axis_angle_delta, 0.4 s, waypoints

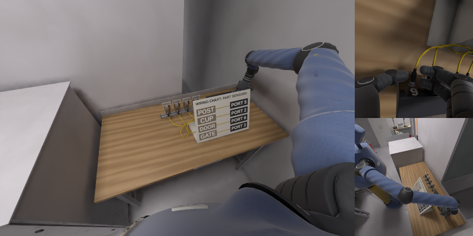R 817 -729 63, -8 23 -97, -16 96 24, 22, tips 0 -23 159, 15 22 160, -15 21 160. Base. Head -15 48. Camera 134 -30 771, 64 -17 -75, -26 -97 0

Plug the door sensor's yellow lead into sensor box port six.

position: 0.2 0.1 0.0; thumb: 0.0 0.0 0.1; index: 0.0 0.0 0.0; middle: 0.0 0.1 0.0
base: 0.0 0.0 0.0
